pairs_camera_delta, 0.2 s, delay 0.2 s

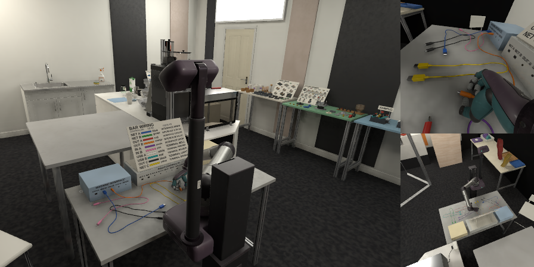R -128 368 1615, 10 99 -12, -95 7 -30, 10, tips 18 28 106, 18 64 107, 6 43 74, -10 41 66, -22 39 60. Base. Camera 901, 4 -94 -34

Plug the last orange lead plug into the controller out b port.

position x=+0 y=+1 z=+0 grip=-7 thumb thumb_x=-1 thumb_y=+5 thumb_z=+0 index index_x=+0 index_y=-4 index_z=+0 middle middle_x=+0 middle_y=+0 middle_z=+0 little little_x=+0 little_y=+0 little_z=+0 | base forward=+0 left=+0 turn_left=+0.0
